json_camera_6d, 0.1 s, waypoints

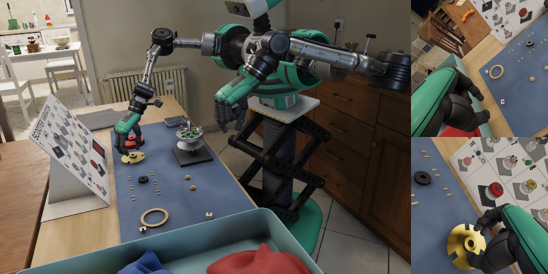R -273 46 1159, 7 91 42, -67 35 -66, 37, tips 15 21 124, 24 73 125, 6 73 125, -10 40 66, -22 39 60. L 63 -25 779, 7 90 43, 97 -15 17, 8, tips 15 -30 125, 15 -63 126, 6 -43 74, -10 -41 66, -22 -40 59. Base. Camera 572, -6 -90 -43
{"right": {"position": [-0.273, 0.046, 1.159], "rotation": [0.741, 0.235, -0.628, -0.668, 0.350, -0.657], "gripper": 0.037, "thumb": [0.015, 0.021, 0.124], "index": [0.024, 0.073, 0.125], "middle": [0.006, 0.073, 0.125], "ring": [-0.010, 0.040, 0.066], "little": [-0.022, 0.039, 0.060]}, "left": {"position": [0.063, -0.025, 0.779], "rotation": [-0.221, -0.403, 0.888, 0.973, -0.153, 0.173], "gripper": 0.008, "thumb": [0.015, -0.030, 0.125], "index": [0.015, -0.063, 0.126], "middle": [0.006, -0.043, 0.074], "ring": [-0.010, -0.041, 0.066], "little": [-0.022, -0.040, 0.059]}, "base": [0.000, 0.000, 0.000]}

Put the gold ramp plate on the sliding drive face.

{"right": {"position": [-0.271, 0.055, 1.163], "rotation": [0.742, 0.235, -0.628, -0.668, 0.351, -0.657], "gripper": 0.037, "thumb": [0.015, 0.021, 0.124], "index": [0.024, 0.073, 0.125], "middle": [0.006, 0.073, 0.125], "ring": [-0.010, 0.040, 0.066], "little": [-0.021, 0.039, 0.059]}, "left": {"position": [0.063, -0.025, 0.780], "rotation": [-0.221, -0.403, 0.888, 0.973, -0.153, 0.173], "gripper": 0.009, "thumb": [0.015, -0.030, 0.125], "index": [0.015, -0.063, 0.126], "middle": [0.006, -0.043, 0.074], "ring": [-0.010, -0.041, 0.066], "little": [-0.022, -0.040, 0.059]}, "base": [0.000, 0.000, 0.000]}
